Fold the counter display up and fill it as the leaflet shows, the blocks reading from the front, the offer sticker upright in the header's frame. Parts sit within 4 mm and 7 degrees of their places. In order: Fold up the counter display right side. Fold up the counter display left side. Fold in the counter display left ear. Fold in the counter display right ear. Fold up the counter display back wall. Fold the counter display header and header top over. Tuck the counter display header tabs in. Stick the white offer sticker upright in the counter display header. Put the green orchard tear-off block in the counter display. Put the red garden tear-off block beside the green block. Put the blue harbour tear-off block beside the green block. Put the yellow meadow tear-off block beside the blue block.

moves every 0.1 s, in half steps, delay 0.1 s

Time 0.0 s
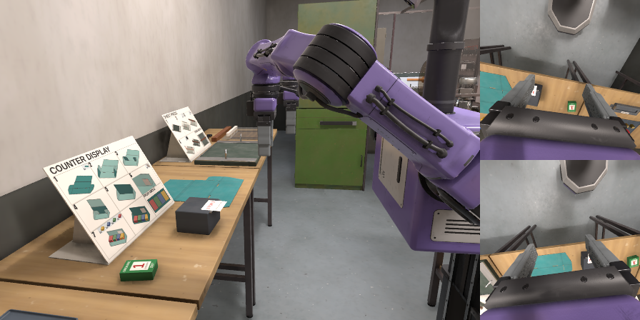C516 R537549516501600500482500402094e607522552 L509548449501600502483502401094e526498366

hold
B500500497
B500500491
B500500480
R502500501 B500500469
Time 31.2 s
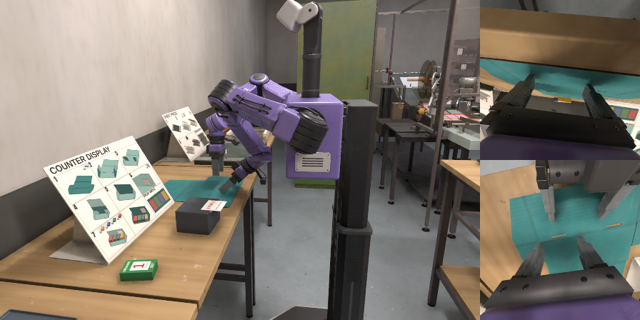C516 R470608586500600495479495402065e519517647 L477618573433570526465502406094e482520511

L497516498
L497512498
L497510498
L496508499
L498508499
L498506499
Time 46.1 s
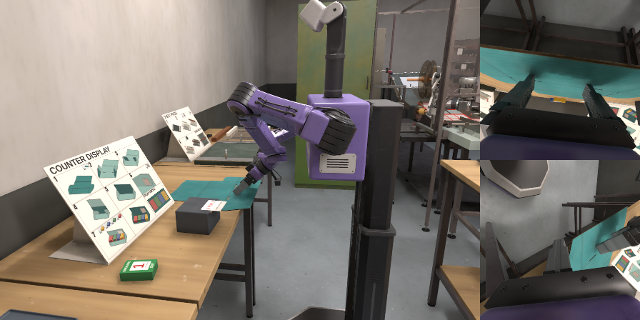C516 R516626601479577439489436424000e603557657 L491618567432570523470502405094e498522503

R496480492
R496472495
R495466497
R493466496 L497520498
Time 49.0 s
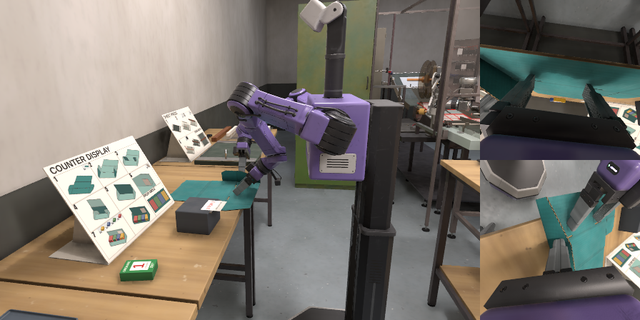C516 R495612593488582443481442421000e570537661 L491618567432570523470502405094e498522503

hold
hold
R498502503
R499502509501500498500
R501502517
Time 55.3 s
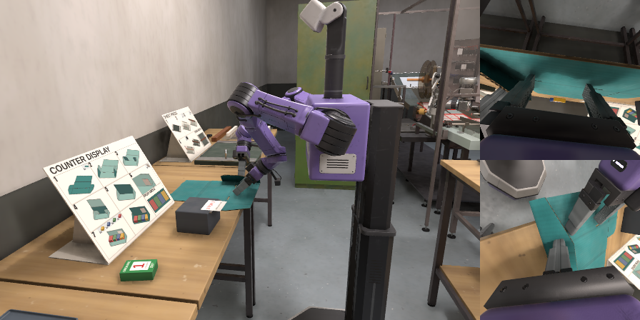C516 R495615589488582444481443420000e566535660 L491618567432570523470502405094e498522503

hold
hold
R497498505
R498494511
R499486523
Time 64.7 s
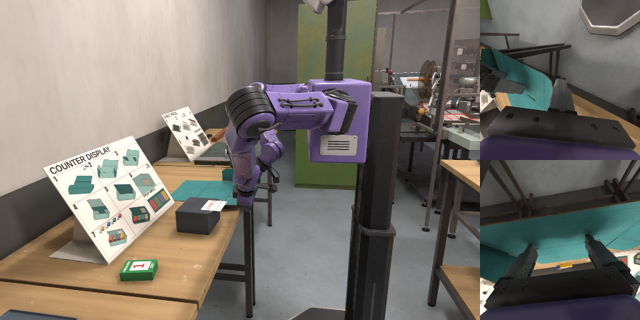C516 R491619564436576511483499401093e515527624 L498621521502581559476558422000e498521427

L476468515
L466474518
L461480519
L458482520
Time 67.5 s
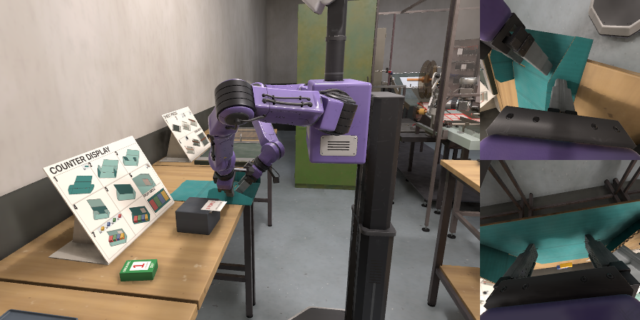C516 R491619564436576511483499402093e515527624 L483614540511581558481559422000e490518444

L492494490
L488486478498498499500
L486482467
L486482457
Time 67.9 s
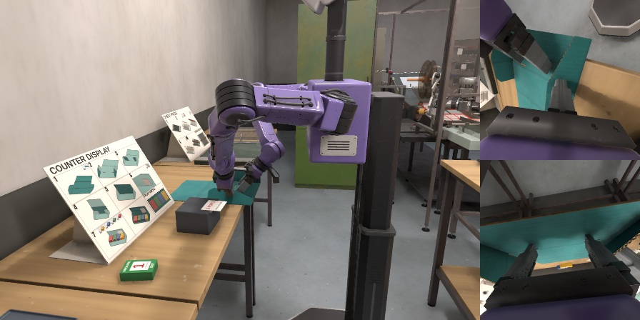C516 R491619564436576511483499402093e515527624 L482613539511581558481559421000e491517442

L487484455
L489488459
L491490470
L493494481
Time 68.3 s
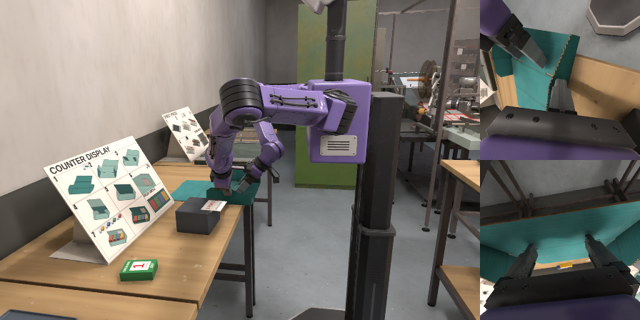C516 R491619564436576511483499402093e515527624 L480610532510581558482559421000e494517435

hold
hold
hold
hold
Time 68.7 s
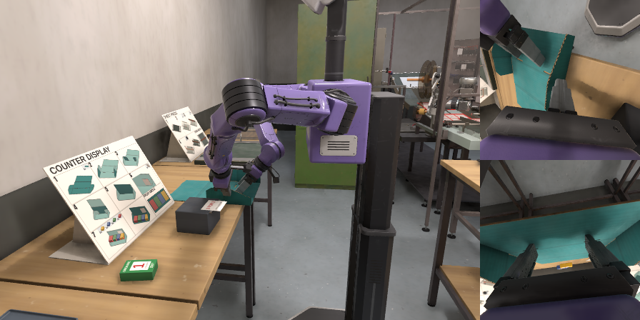C516 R491619564436576511483499402093e515527624 L480609530510581558482559421000e495517433

hold
hold
L494504501
hold
hold
L496502499
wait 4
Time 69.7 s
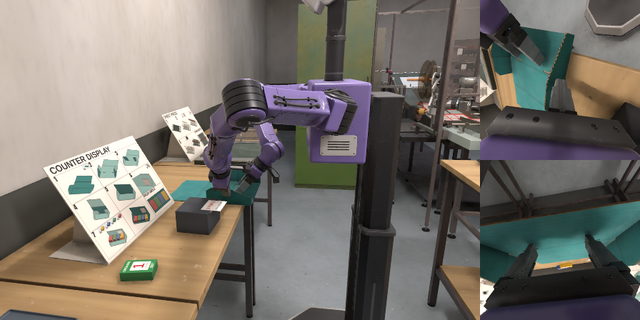C516 R491619564436576511483499402093e515527624 L479609530510581558482558421000e495517433

R502514501
R502512501499500497471
hold
R500512500
hold
R499510502499500497471
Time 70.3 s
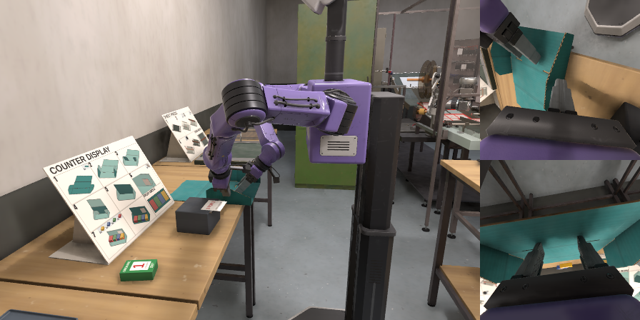C516 R491619564436576511483499402065e515527624 L479609530510581558482559421000e495517433

hold
hold
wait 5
L496502499497500501500
L491504499493500500500
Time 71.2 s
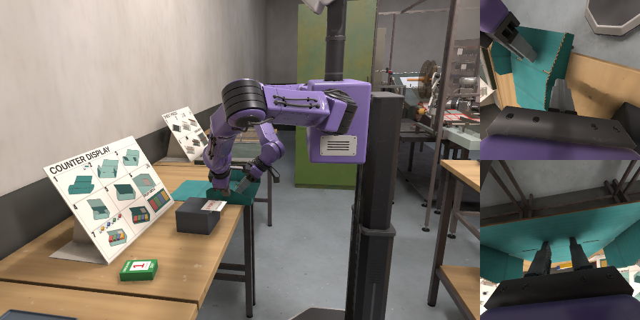C516 R491619564437577511483499402037e515527624 L479609530510581558482559421000e495517433

L485504497490500501500
L482504495486500500500
L479506495483500501500
L477506494480500501500
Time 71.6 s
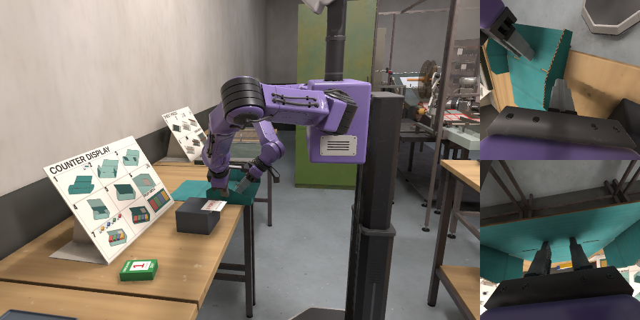C516 R491619564437577511483499402037e515527624 L478609530510584554482555418000e494516435

L474508495479500503500e487470544
L476508496479500503500
L476508496479500503500
L478508497479500503500
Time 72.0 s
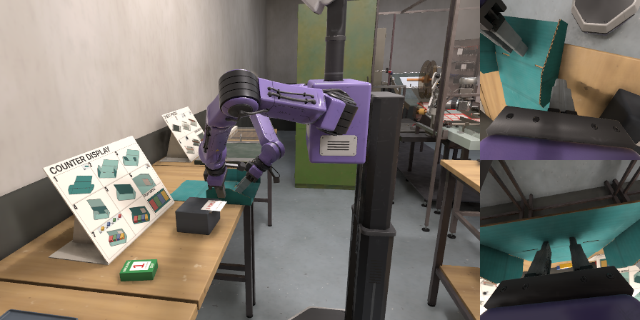C516 R491619564437577511483499402037e515527624 L474610529509589544481545413000e492512441

L478508497479500503500
L479508498479500503500
L479508498477500502500
L479510498477500502500
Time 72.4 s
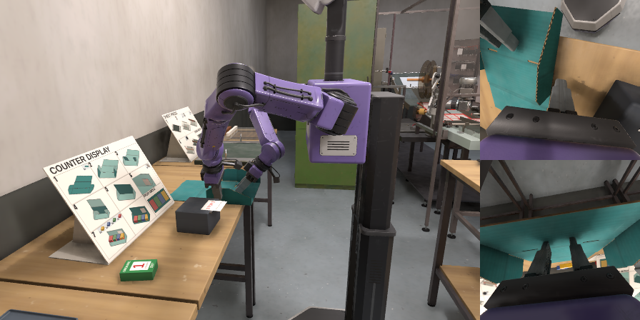C516 R491619564437577511483499402037e515527624 L471612528508594534480535408000e491508448

L481512499478500504500
L482516502479500505500
L483520503479500505500
L484522506479500505500
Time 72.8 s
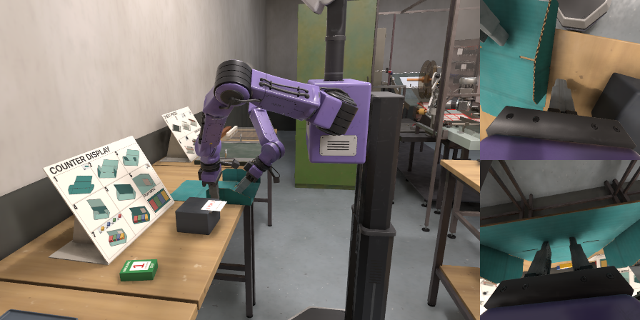C516 R491619564437577511483499402037e515527624 L469613528507597524480525405000e490507456

L484522509479500503500
L485520512478500504500
L484516513478500504500
L483512518479500505500
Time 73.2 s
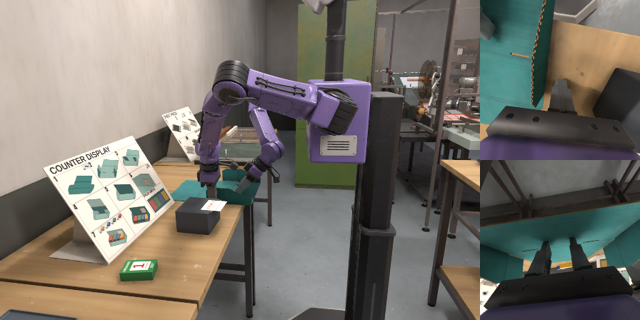C516 R491619564437577511483499402037e515527624 L466617529504599511480512403000e489507465

L485508529486502503500
L488504543493504503500e502510552
L493502550497510501500
L499502552500516500500
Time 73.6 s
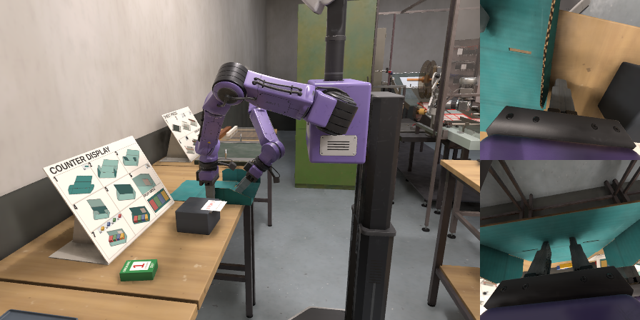C516 R491619564437577511483499402037e515527624 L464618533502600502479502402000e488508474

L508502553500520500500
L516502552500522500500
L529502553502522501500
L543504555503522499500
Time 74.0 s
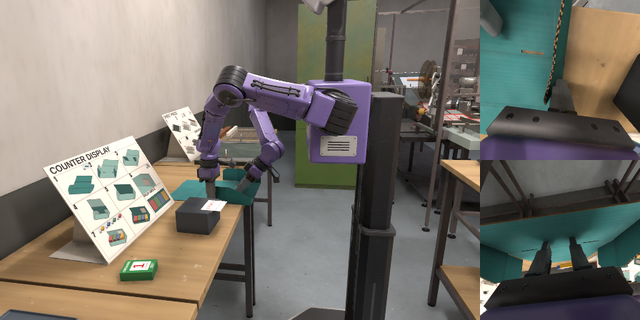C516 R491619564437576511482500402036e515527624 L464618540501600501470501405000e489510480

L554506548502520497500
R491510503 L567510540502520497500e508494527
L575512529502520494500
R487508506 L584516518502520494500
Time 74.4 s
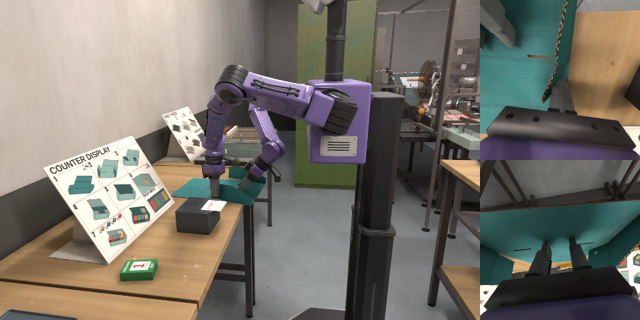C516 R493619564438577511483500401036e515527625 L468617546499600501459500409000e490509484

R488508504 L575514507501520496500
R498502503500500500500 L493502503498496499500
hold
L460498502500488500500
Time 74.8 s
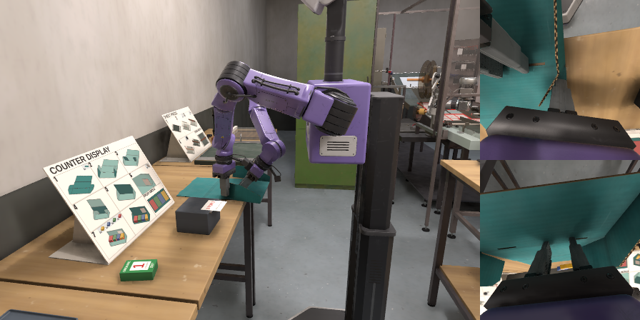C516 R492619564438577511483500402036e516527625 L479618548501600501450501413000e491507486

L486500500
R498500499
hold
hold
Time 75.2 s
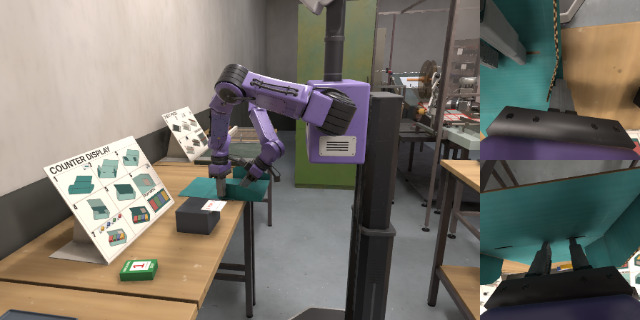C516 R492619565438578511483500402036e516527625 L474618548501600500455501411000e490509486

hold
hold
hold
hold
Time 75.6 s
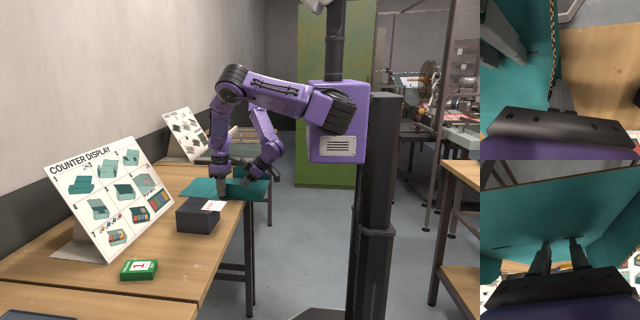C516 R492619564438577511483500402036e516527624 L474618548501600501455501411000e490509485

R502500501 L499500497
R502498501 L497496491500498500500
R502494501 L495492482500492500500
R503490502 L495492482501482498500
R503488502 L499496487501472498500
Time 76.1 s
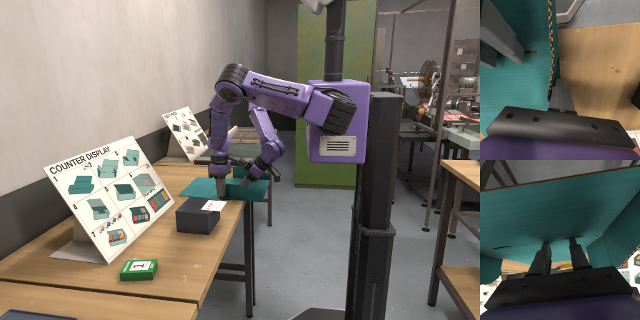C516 R492619565438577511483500402036e516527625 L473617547501600501456501410000e490508484

R504490505 L500500493501462496500
R504494505 L502500497501456496500
R504496508 L501500498501454496500e500498500
R504498508500500500504 L501500498502454497500
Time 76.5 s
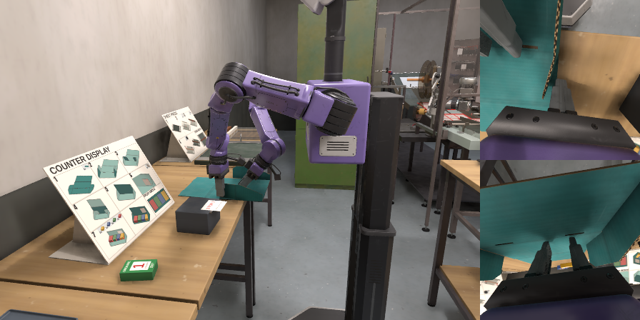C516 R493617565438577511483500401036e516525626 L473617545502600501470502405000e490508483

R504498508 L499502497502454497500
R504498508 L499502497502454497500
R506498509 L499502497502452497500
R505500511 L501502498502452497500
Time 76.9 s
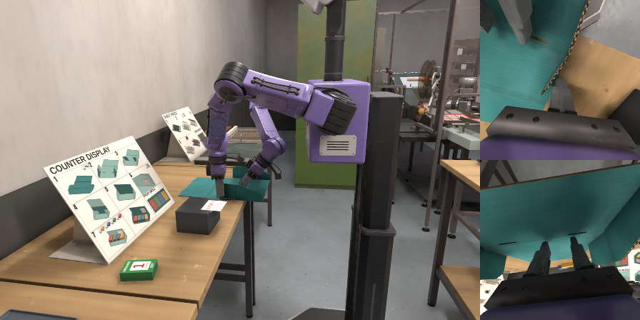C516 R493617566438577511483500402040e517525627 L473617545504600503498503400000e490507482

R507500512 L501502498502452497500
R507500512500500500503 L500500500502454497500e502496501
R506500513 L500500500502454497500
R506500513499500502496 L500500500502454497500
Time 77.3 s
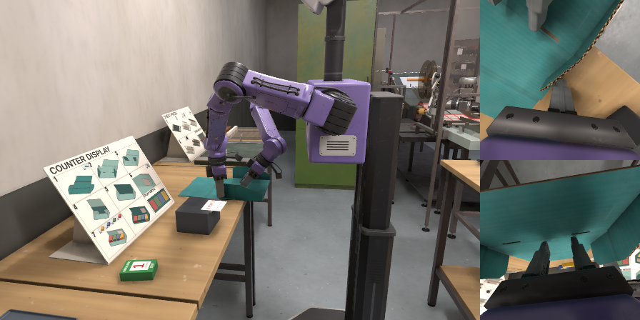C516 R494617568438577511483500401043e518524628 L472617544504600505525504403000e490507481

R504500515 L500502500502454497500
R506500513 L500502500501454496500
R506500516 L500504500501454496500
R506500516 L500504500502452497500
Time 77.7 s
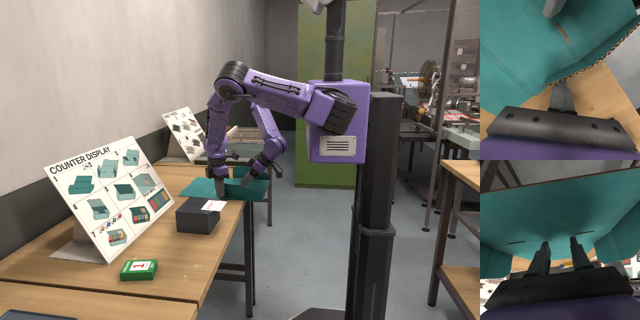C516 R495617570437577510483499401039e519524630 L472617544505600508549504413000e490507481

R505500518 L500504500502452497500e502496501
R507500519500502500505 L500504500502452497500
R507500519 L500504500502454497500
R507498519 L499504502502454497500
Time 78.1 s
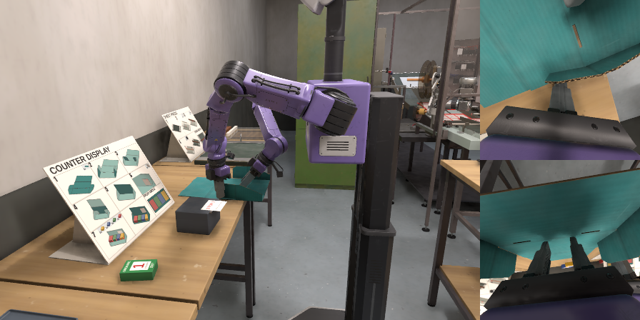C516 R496617573437577510483499402039e521523633 L472618544505599510570504429000e490506481

R505498521500500500497 L500504500502456497500
R505500521 L500504500502458497500
R503500517 L502504501502466497500
R504500512 L502504501501472498500e503494507
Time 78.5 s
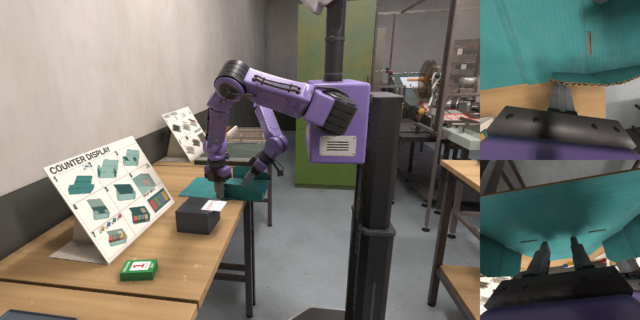C516 R497617576437577511482499402041e523522635 L472619544504599512586503448000e490506481

hold
R502500504
L500500500
hold
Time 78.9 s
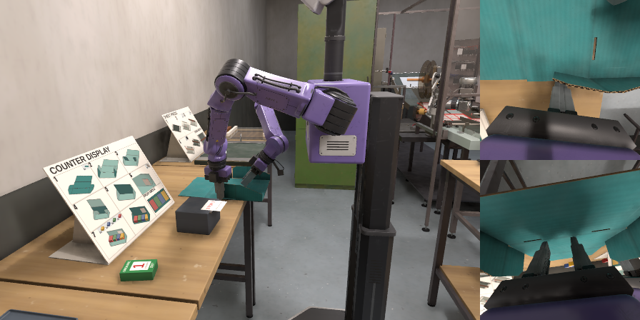C516 R497617578437577510482499402041e524522637 L472619544503599513591502459000e490505482

hold
hold
hold
L503498499
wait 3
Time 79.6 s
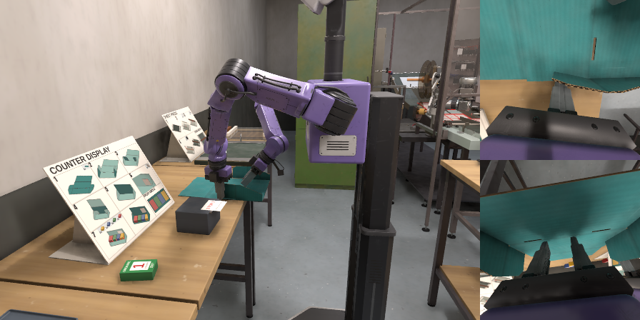C516 R498617578437577511482499402041e524522637 L473619544503599513591503459000e491505482

hold
R500504500
R500512500
R500520500
R500524500
R500524500
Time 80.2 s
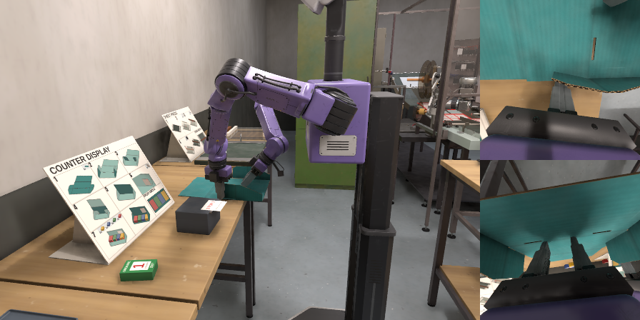C516 R498618578437577511482499402041e524523636 L473619544503599513591503459000e491505482

R500522500
hold
hold
R500516500
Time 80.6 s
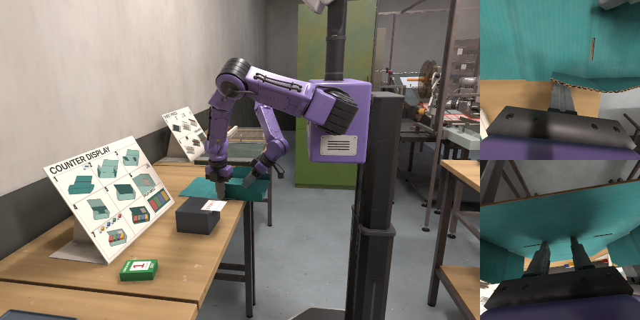C516 R498619578436576511482499402041e523525635 L473619544503599513591503459000e491505482

hold
hold
hold
R500514500
hold
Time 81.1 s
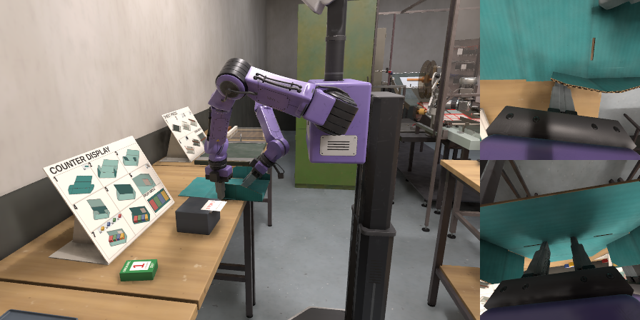C516 R497619578436576511482499402041e523525636 L473619543503599513591503459000e491505482

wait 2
L499500502
L500500507499504497500
L501502510499506497500
L500502514499508497500
L503504514499510497500
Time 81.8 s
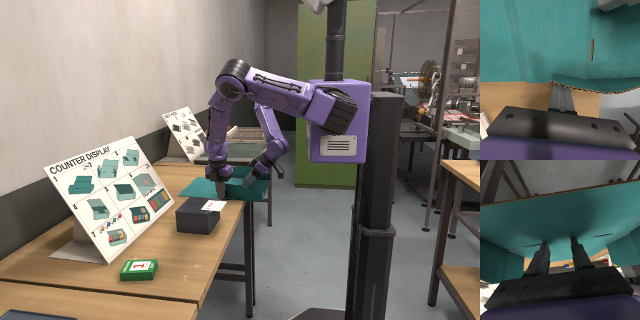C516 R497619578436576511482499402041e523524636 L473619544504599513590502457000e490506482

L502502516500516500500
L502502516500522500500
L503502514500528500500
L504502515500532500500
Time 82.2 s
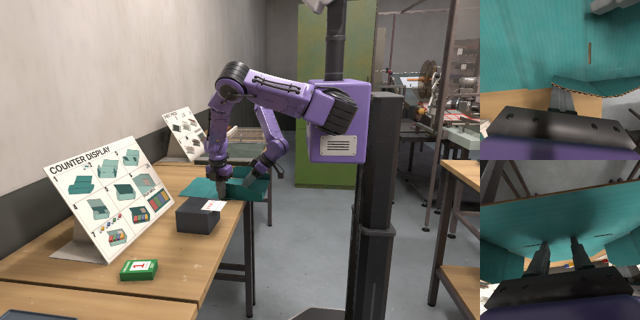C516 R497619578436576511482499402041e523524636 L474619547505599512587502451000e490507483

L504502515500536500500
L504500515500536500500
L504502515500534500500
L506502513501532498500
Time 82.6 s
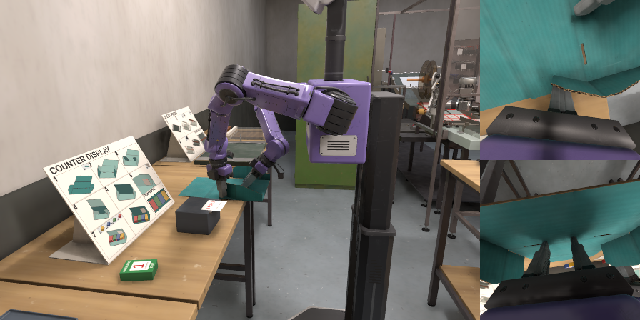C516 R497619578436576511482499402041e523524636 L475619549507599511575502434000e490509484

L507502514501530498500e503508514
L508500513500530500500
L508500513500532500500
L508500513500532500500
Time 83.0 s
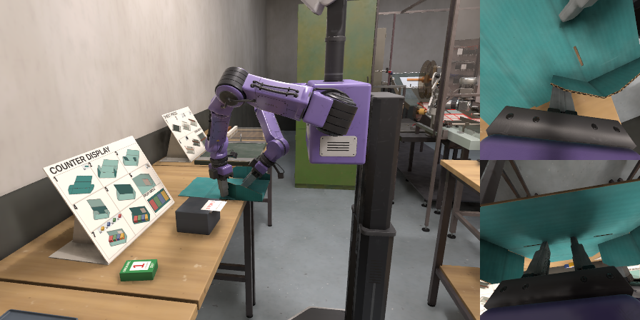C516 R497619578436576511482499402041e523525636 L476619552509599509562502422000e490511486

L509502511498532499500
R500516500 L509502511498530499500
L509500511500530500500
L509500511500530500500
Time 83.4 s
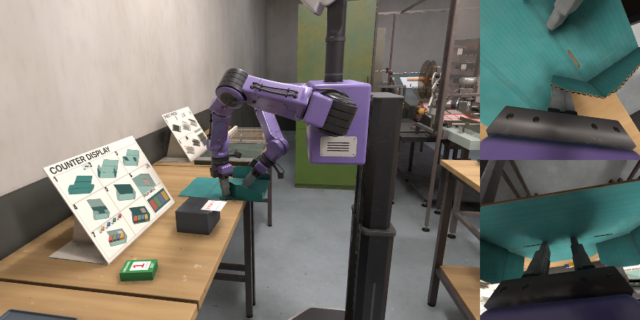C516 R497619578436576511482499402041e523525636 L478619553511599507548501412000e490512488

L511502509500532500500
L511502509500532500500
L512502508501532498500
L511500509501530498500
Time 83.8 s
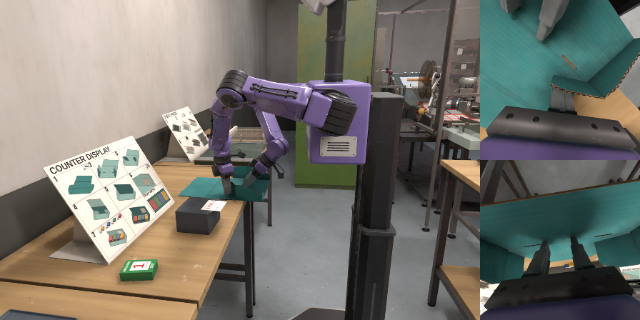C516 R497619578436576511482499402041e523525636 L480619555511599505532501405000e490513489

L512500508501530498500
L512500508500530500500
L511502505500532500500
L511502505500532500500
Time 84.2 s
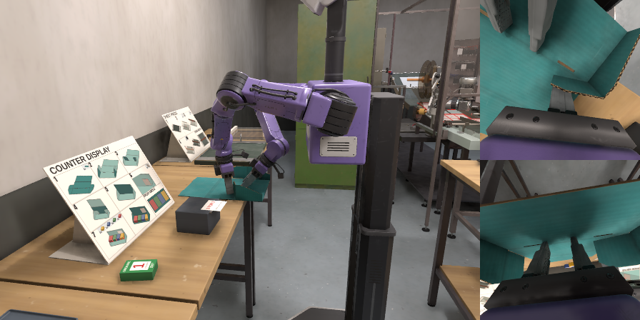C516 R497619578436576511482499402041e523525636 L482619557513599504515502401000e490513490

L511502505498532499500e504498515
L514502504498532499500
L514502504498532499500
L515502503500532500500
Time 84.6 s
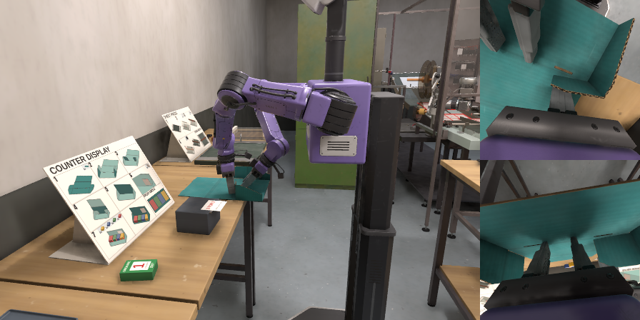C516 R498619578436576511482499402041e523525636 L484619557513599501497501400000e491513492

L513502502500532500500
L513500502500530500500
L512500503498528499500
L512500503498524499500
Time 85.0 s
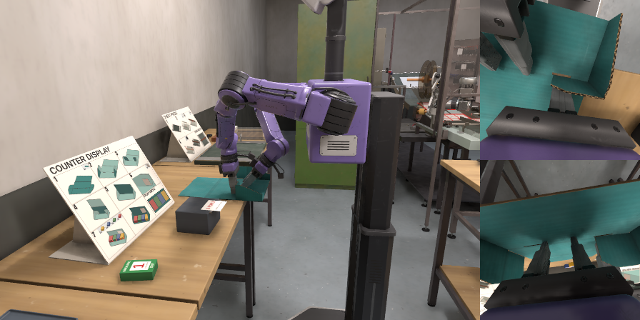C516 R498619578436576511482499402041e523525636 L487619558513599498480501402000e491513493

L512502503498522499500
L513502502498520499500
L514502500498520496500
L514502500497518498500
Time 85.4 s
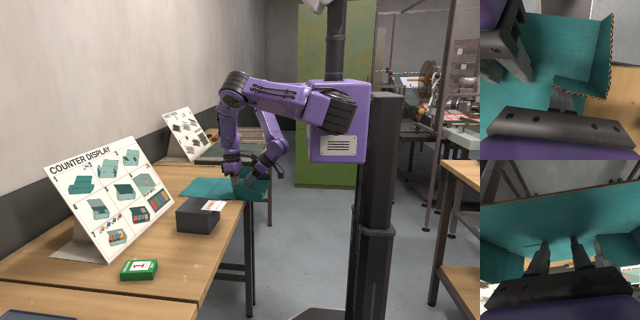C516 R498619578436576511482499402041e523525636 L489619558513599496468500405000e492513495

L513502499497518498500
L513500499497518498500
L514500497497516498500
L512500496495514497500
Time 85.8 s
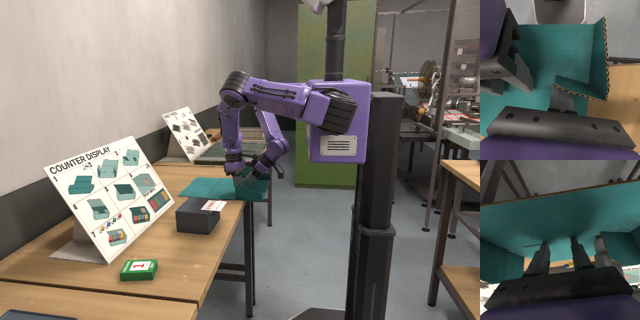C516 R498619578436576511482499402041e523525636 L492619558513599493458499409000e492514496

L513500494494512498500
L513500494494510498500
L513500494494510498500
L513500494494510498500
